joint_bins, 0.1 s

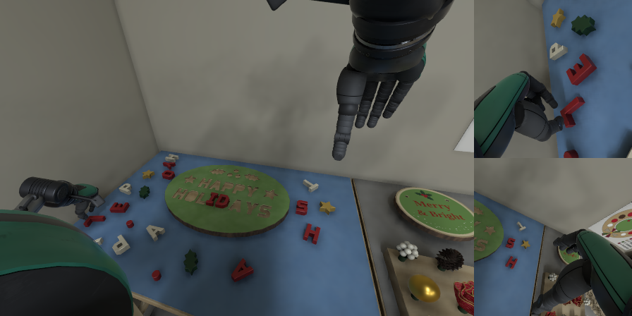R joints 119 14 -78 99 -101 100 -98, 425 67 381, 0 0 -100, 100 0 0, 96, tips 15 -12 123, 21 106 124, 4 106 125, -13 107 122, -28 104 102. L joints -39 37 59 104 37 -61 -2, 214 712 43, -18 29 -94, -83 -55 0, 7, tips 16 -31 123, 16 -61 124, 6 -44 73, -10 -41 65, -22 -39 58. Torso joints 287. Base. Head 33 29. Camera 112 50 522, 69 48 -55, 55 -84 -4

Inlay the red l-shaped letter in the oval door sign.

128 128 128 128 128 128 128 255 128 128 128 128 128 128 128 128 128 128 128 128 128 128 128 129 127 125 128 125 129 130 36 128 128 128 128 128 128 128 128 128 128 128 128 128 128 128 128 128 128 128 128 128
